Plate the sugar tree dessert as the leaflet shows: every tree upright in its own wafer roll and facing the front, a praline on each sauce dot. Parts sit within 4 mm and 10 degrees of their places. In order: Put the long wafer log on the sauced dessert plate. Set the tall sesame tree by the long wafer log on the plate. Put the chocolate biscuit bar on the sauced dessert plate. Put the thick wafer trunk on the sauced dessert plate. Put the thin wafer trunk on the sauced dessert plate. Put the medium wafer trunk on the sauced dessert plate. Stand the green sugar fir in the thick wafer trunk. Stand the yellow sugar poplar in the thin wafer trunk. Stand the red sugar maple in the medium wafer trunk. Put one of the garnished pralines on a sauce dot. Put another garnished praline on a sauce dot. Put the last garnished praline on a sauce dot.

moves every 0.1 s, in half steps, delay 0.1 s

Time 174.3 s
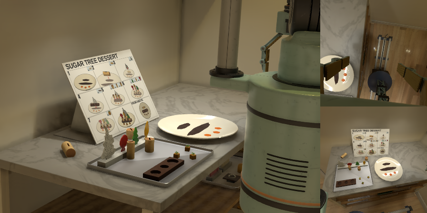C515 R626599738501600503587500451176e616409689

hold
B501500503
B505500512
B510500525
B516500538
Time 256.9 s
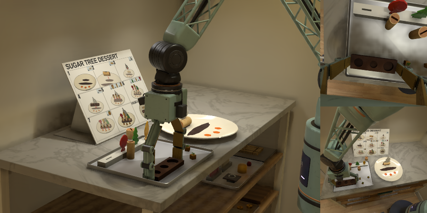C515 R508650627498600501549500587165e575479665

R502458500
R503448506
R513452530
R522464555
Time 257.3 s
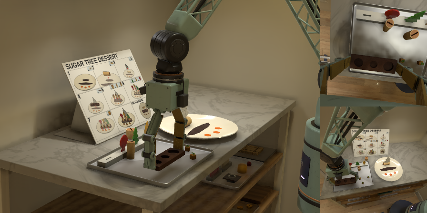C515 R509641628497600501549501587165e579475668

R529482569
R533494574
R530502576
R531500574
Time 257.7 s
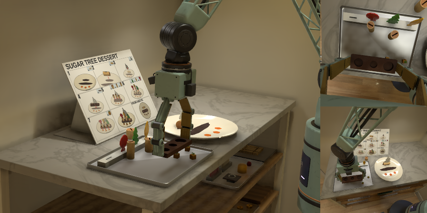C515 R515638643497600500549502587165e585467677

R530498576
R530500576
R530500576
R532500576504498498500
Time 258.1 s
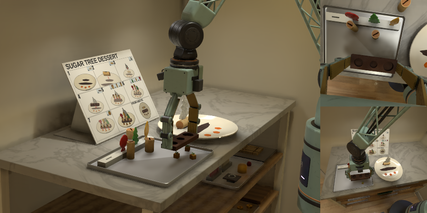C515 R522638659497600500549502587165e588462686

R532500576
R532498576
R530500578
R528498577
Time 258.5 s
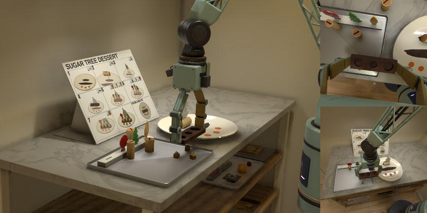C515 R529638675497600500548502588165e592458695

R524500577
R522500577
R516500578
R514500580
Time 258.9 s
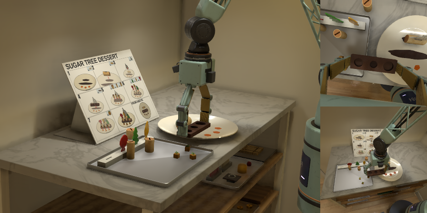C515 R535638692497600500548502588165e595455704

R516502580
R518500578
R518500580
R518500580
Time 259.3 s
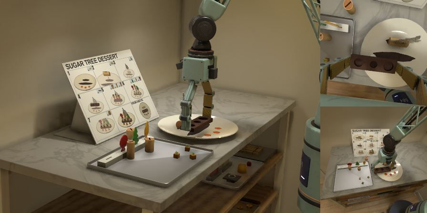C515 R538638709497600500548502588165e597453714

R516502580
R514504574504500498500
R510518559
R506530543
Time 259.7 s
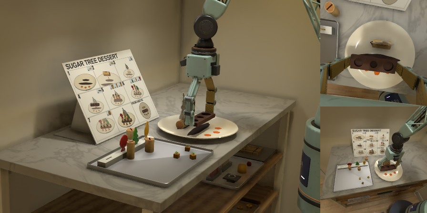C515 R542639725497600499548502588165e599452723

R500534522
R497526508
R498514500
hold
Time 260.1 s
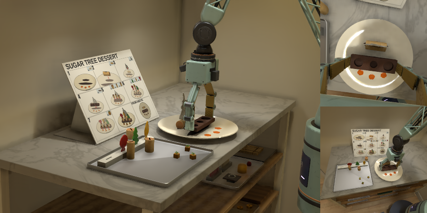C515 R542645729498600501548500588165e593455726

hold
R500500500
hold
R500502502
R498504502
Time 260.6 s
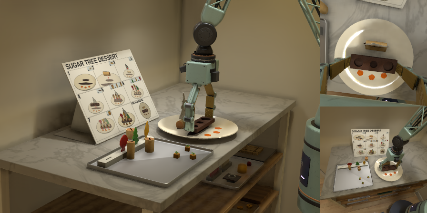C515 R542645729498600501548500588165e592455726

R498506502
R498506500500498500500
R498506500
R500506500
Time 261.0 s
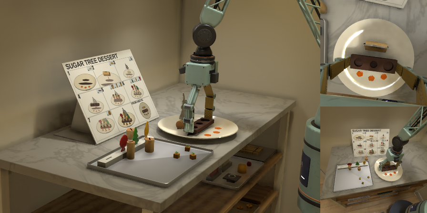C515 R542646730498600501547500588165e591456726

R500506502
R502506502
hold
R500502500
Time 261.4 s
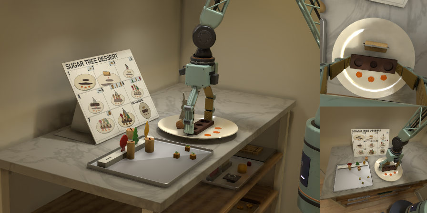C515 R542648730498600501547500588165e589457726

R498502500
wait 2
R500500500
R500502500
hold
R500500500
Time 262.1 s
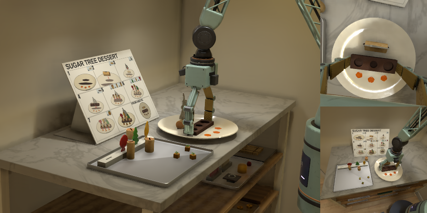C515 R542648730498600501547500588165e589457726

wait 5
R500500500500500500515
R500500500500500500510
hold
hold
hold
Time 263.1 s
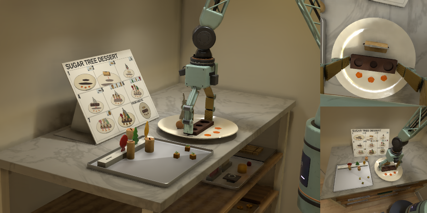C515 R542648730498600501547500588176e589457726

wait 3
R500490500
R502478500
R502462498
R501450494500502500500
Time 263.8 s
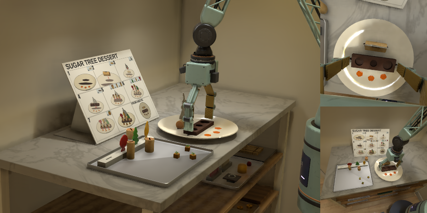C515 R542645730498600501547500588176e591456726

R490444481500508500500
R477450465500516500484
R465468450500522498500
R460482442498526498462
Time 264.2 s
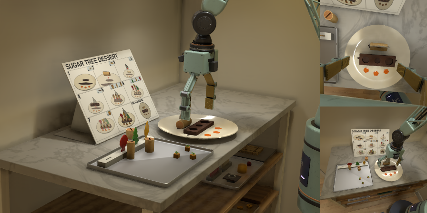C515 R539634725497600502555500584176e601451723

R454492439498526500500
R454492437498528502460
R453492433498528502467
R450494437498528500460
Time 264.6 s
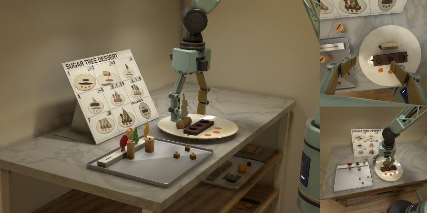C515 R530632711498600503571499571127e598452716

R445494450496528502500
R437496465496530502467
R431498489496530502500
R425500506498530502470
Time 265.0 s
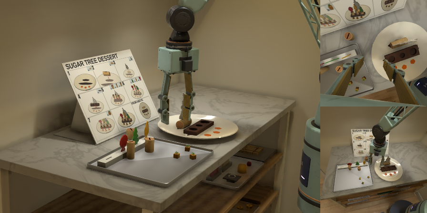C515 R518630702499600503584499554074e592456711

R424498518498530504500
R426500518498528504489
R426502516500524502500
R423504508500518502500
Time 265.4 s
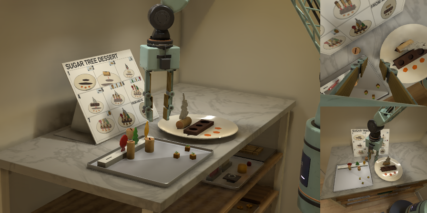C515 R502630705500600502594499534049e583461713

R424504498502512504500
R425506490502506504500
R435510485
R449516489
